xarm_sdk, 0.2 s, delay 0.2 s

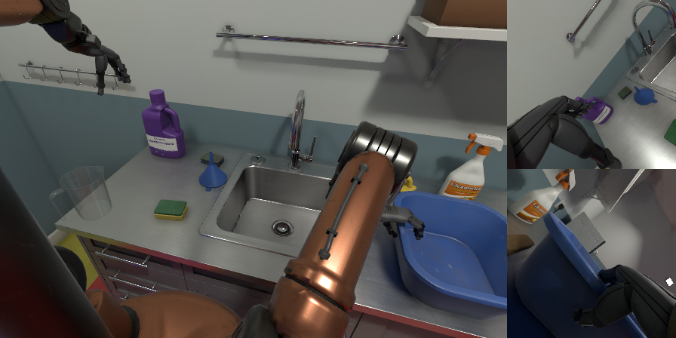R 516 -450 1004, -3 -53 -85, 0 -85 53, 40, tips 13 13 105, 18 65 106, 3 66 105, -10 66 102. L 488 353 1338, 0 0 -100, -100 0 0, 81, tips 13 10 103, 18 -89 104, 3 -89 105, -11 -90 102. Camera -73 -175 1567, 78 21 -58, 27 -96 1
right.set_servo_cartesian([515.8, -449.6, 1003.6, 148.1, 1.2, -1.1])
right.set_gripper_position(423)
right.move_thumb(12.6, 12.9, 104.6)
right.move_index(17.6, 65.4, 105.5)
right.move_middle(3.5, 65.8, 105.2)
right.move_ring(-10.4, 66.4, 102.4)
left.set_servo_cartesian([487.7, 352.7, 1337.8, -179.9, 0.0, -90.0])
left.set_gripper_position(850)
left.move_thumb(12.6, 10.3, 103.3)
left.move_index(17.8, -89.0, 104.3)
left.move_middle(3.4, -89.5, 105.3)
left.move_ring(-10.6, -90.1, 102.1)

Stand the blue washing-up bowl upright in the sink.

right.set_servo_cartesian([515.8, -449.5, 1003.7, 148.1, 1.3, -1.1])
right.set_gripper_position(283)
right.move_thumb(12.7, 18.9, 104.6)
right.move_index(17.6, 56.5, 105.6)
right.move_middle(3.5, 58.0, 105.1)
right.move_ring(-10.4, 58.2, 102.5)
